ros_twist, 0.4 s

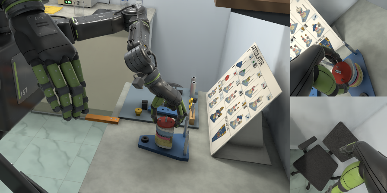R 357 -310 379, 0 0 -100, 86 -51 0, 96, tips 15 -12 123, 21 106 124, 4 106 125, -13 107 122, -28 104 102. L 506 83 101, 0 1 -100, -100 -8 0, 52, tips 15 -12 124, 24 -79 125, 7 -79 125, -10 -43 55, -22 -42 51. Base. Camera 583 -726 645, -16 85 -49, 97 22 7

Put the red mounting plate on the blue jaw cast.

right_twist: {linear: {x: 0.000, y: 0.000, z: 0.000}, angular: {x: 0.00, y: 0.00, z: 0.00}}
right_gripper: {position: 0.096}
right_thumb: {thumb_x: 0.000, thumb_y: 0.000, thumb_z: 0.000}
right_index: {index_x: 0.000, index_y: 0.000, index_z: 0.000}
right_middle: {middle_x: 0.000, middle_y: 0.000, middle_z: 0.000}
right_ring: {ring_x: 0.000, ring_y: 0.000, ring_z: 0.000}
right_little: {little_x: 0.000, little_y: 0.000, little_z: 0.000}
left_twist: {linear: {x: 0.000, y: 0.000, z: 0.000}, angular: {x: 0.00, y: 0.00, z: 0.00}}
left_gripper: {position: 0.051}
left_thumb: {thumb_x: -0.002, thumb_y: 0.048, thumb_z: 0.007}
left_index: {index_x: 0.003, index_y: -0.026, index_z: 0.003}
left_middle: {middle_x: 0.000, middle_y: -0.025, middle_z: 0.005}
left_ring: {ring_x: 0.000, ring_y: 0.000, ring_z: 0.000}
left_little: {little_x: 0.000, little_y: 0.000, little_z: 0.000}
cmd_vel: {linear: {x: 0.000, y: 0.000}, angular: {z: 0.000}}
